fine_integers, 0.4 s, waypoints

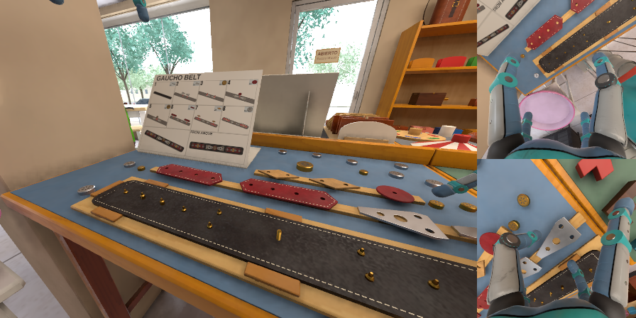R 400 -326 917, 0 0 -100, -98 19 0, 60, tips 0 -39 123, 94 0 110, 0 35 122, -94 0 110. L 394 238 1182, 0 0 -100, 0 -100 0, 126, tips 0 73 123, 73 0 123, 0 -73 123, -73 0 123. Base. Camera 167 18 1060, 91 18 -38, 19 -98 0
39961,-32604,91706,20022,-24172,-59,6002,0,-3866,12282,9420,0,11040,0,3476,12243,-9418,0,11042,39350,23847,118240,31411,5,-27,12610,0,7274,12311,7281,0,12308,0,-7280,12308,-7280,0,12308,0,0,0

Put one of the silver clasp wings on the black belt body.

39966,-32723,91120,20088,-24095,-83,6746,0,-4074,12329,9720,0,10740,0,4066,12371,-9718,0,10742,39391,23863,118222,31414,3,-15,12610,0,7274,12311,7281,0,12308,0,-7280,12308,-7280,0,12308,-5,0,-1
